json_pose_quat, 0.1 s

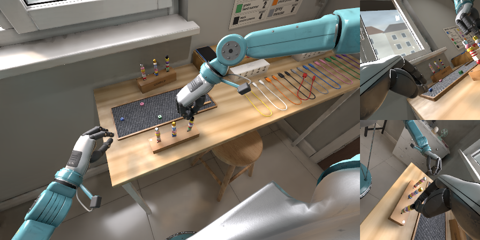R 440 -224 102, -1 -1 -100, 21 98 -1, 0, tips 12 45 122, 17 52 124, 7 43 69. L 519 22 54, 49 -64 -59, -54 30 -78, 2, tips 15 -38 124, 21 -55 125, 4 -56 125. Base. Camera 166 -36 525, 52 -29 -80, -49 -87 0
{"right": {"position": [0.440, -0.224, 0.102], "rotation": [0.003, -0.104, -0.995, 0.007], "gripper": 0.000, "thumb": [0.012, 0.045, 0.122], "index": [0.017, 0.052, 0.124], "middle": [0.007, 0.043, 0.069]}, "left": {"position": [0.519, 0.022, 0.054], "rotation": [0.093, -0.389, 0.802, -0.444], "gripper": 0.002, "thumb": [0.015, -0.038, 0.124], "index": [0.021, -0.055, 0.125], "middle": [0.004, -0.056, 0.125]}, "base": [0.000, 0.000, 0.000]}

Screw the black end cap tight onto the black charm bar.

{"right": {"position": [0.437, -0.225, 0.101], "rotation": [0.007, -0.186, -0.983, 0.005], "thumb": [0.015, 0.036, 0.125], "index": [0.016, 0.056, 0.126], "middle": [0.007, 0.043, 0.071]}, "left": {"position": [0.519, 0.021, 0.055], "rotation": [0.093, -0.389, 0.801, -0.445], "index": [0.021, -0.056, 0.125]}}
